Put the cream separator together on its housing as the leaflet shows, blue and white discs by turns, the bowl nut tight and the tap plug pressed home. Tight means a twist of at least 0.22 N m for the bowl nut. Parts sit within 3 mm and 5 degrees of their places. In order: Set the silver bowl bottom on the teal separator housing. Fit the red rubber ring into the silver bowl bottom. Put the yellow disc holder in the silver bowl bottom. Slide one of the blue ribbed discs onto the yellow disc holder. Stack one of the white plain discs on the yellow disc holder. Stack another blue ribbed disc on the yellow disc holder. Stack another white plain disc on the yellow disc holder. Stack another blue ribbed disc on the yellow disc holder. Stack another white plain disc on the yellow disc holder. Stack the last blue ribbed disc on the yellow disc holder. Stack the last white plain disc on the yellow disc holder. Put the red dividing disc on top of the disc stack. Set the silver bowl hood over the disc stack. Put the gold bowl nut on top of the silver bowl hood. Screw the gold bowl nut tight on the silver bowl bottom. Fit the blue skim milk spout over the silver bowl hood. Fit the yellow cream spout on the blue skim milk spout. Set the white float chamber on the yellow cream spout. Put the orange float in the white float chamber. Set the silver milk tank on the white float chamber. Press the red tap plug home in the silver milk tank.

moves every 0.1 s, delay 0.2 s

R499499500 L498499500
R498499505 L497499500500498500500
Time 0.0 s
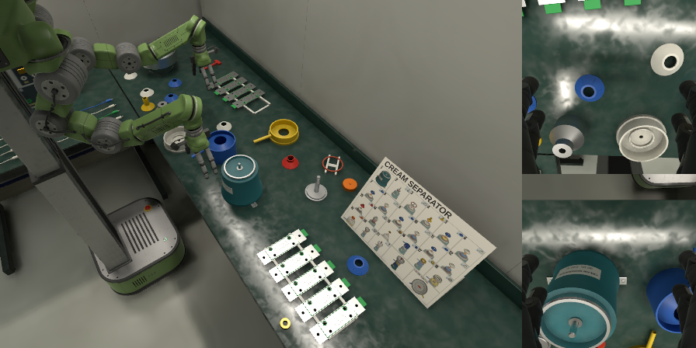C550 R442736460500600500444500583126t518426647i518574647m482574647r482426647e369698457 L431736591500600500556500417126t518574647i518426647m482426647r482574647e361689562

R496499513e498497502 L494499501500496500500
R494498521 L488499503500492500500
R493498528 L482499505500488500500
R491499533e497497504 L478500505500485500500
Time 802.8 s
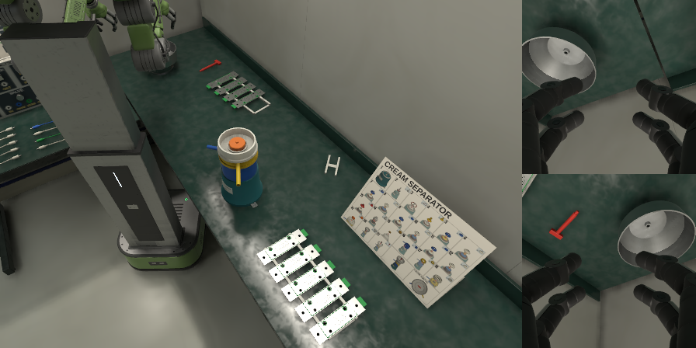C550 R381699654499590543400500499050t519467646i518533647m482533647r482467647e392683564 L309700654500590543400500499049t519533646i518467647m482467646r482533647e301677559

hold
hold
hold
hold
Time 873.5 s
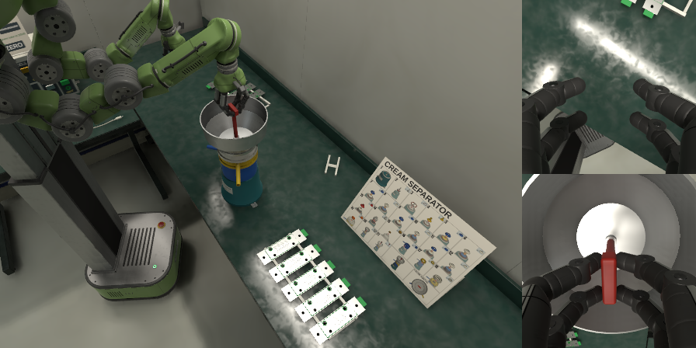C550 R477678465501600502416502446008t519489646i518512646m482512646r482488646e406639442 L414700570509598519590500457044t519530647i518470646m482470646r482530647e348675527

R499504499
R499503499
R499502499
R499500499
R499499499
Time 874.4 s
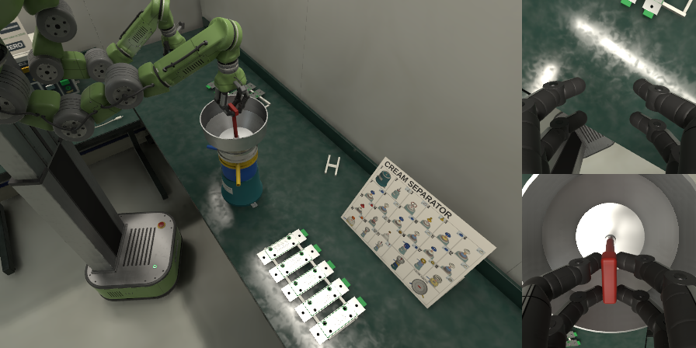C550 R477678465500600502416501446008t519489646i518513646m482512647r482488646e406638442 L414700570509598519590500457044t519530647i518470646m482470646r482530647e348675527

R498496498
hold
hold
R498496499
hold
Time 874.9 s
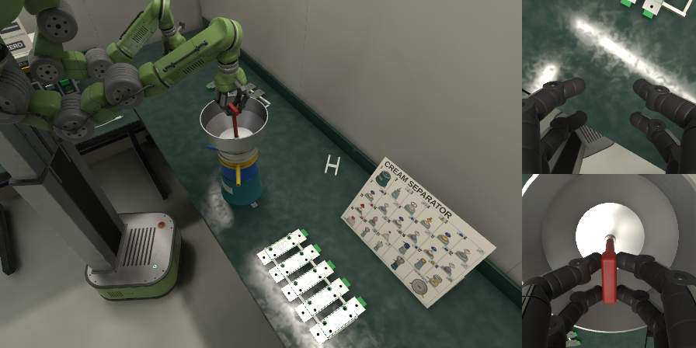C550 R477678465500600502416501446008t519489646i518513646m482512647r482488646e406638442 L414700570509598519590500457044t519530647i518470646m482470646r482530647e348675527

hold
R498498499
R498500499
hold
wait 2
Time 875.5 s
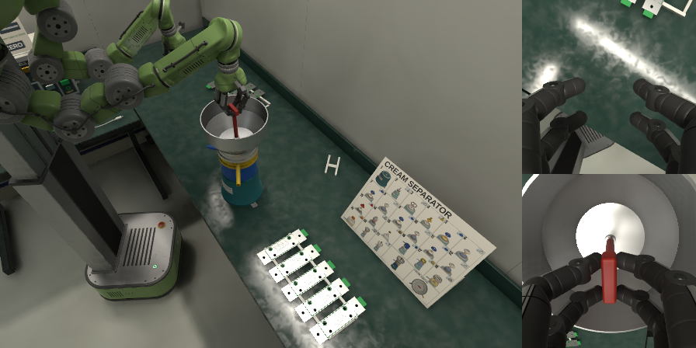C550 R477678465500600502416501446008t519489646i518513646m482512647r482488646e406639442 L414700570509598519590500457044t519530647i518470646m482470646r482530647e348675527

Rt500508497i500488495m500486495r500513495
Rt500499500i500499500m500499500r500501500
Ri500501500m500501500r500499500
Rt500499500i500501500m500501500r500499500
Rt500499499i500502499m500502499r500499499
Rt500498499i500502499m500502499r500498499
Rt500491500i500509500m500510500r500491500
Rt500486501i500514501m500514500r500486500
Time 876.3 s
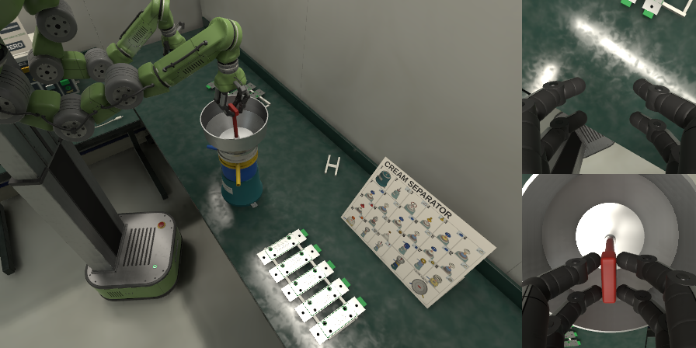C550 R477678465500600502416501446014t519486646i518515646m482515647r482485647e406638442 L414700570509598519590500457044t519530647i518470646m482470646r482530647e348675527

Rt500483501i500517501m500517500r500483500
Rt500487500i500514500m500514500r500486500
hold
Ri500504500m500504500
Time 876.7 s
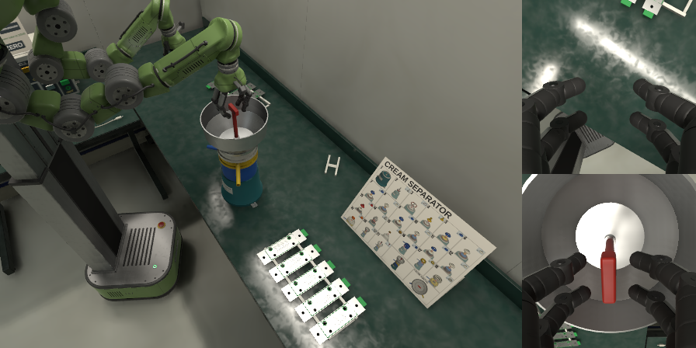C550 R477678465500600502416501446045t519469647i518530647m482530647r482470647e406639442 L414700570509598519590500457044t519530647i518470646m482470646r482530647e348675527

hold
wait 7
R498495500
R498490500
R498487500
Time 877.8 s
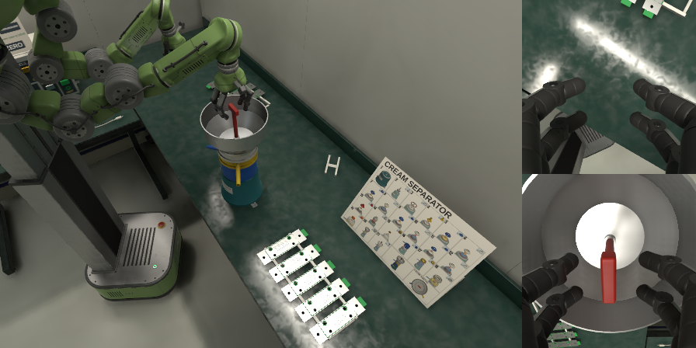C550 R477678465500600502416501446056t519464646i518536647m482536647r482465647e406639442 L414700570509598519590500457044t519530647i518470646m482470646r482530647e348675527

R498488500
R496489502
R494490504501500499500
R490491508503500496500
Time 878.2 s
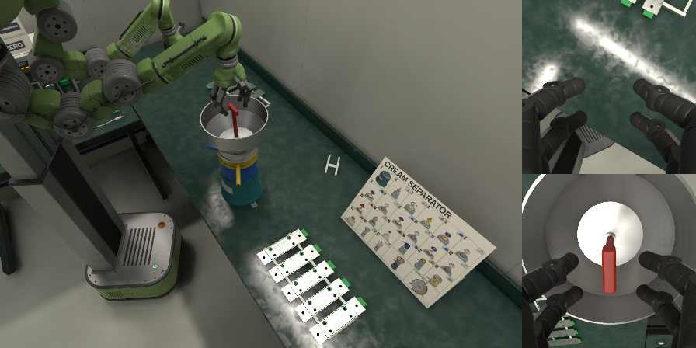C550 R477674465500600502416501446056t519464646i518536647m482536647r482465647e406635442 L414700570509598519590500457044t519530647i518470646m482470646r482530647e348675527

R486492511504500493500
R482493514504500493500
R482493515504500493500
R482494515504500493500
